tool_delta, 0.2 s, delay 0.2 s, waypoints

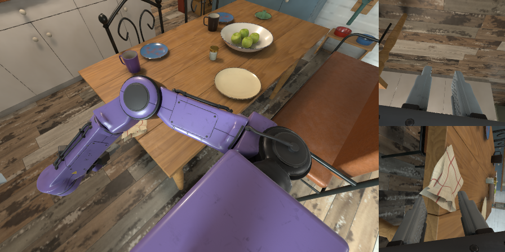R -292 531 278, 29 49 82, 12 -87 47, 48. L -526 419 90, -33 84 43, -79 0 -61, 32. Camera 1334, 0 84 54, 100 0 0

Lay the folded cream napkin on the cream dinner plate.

R505465518486496507497 L500500500500500500500
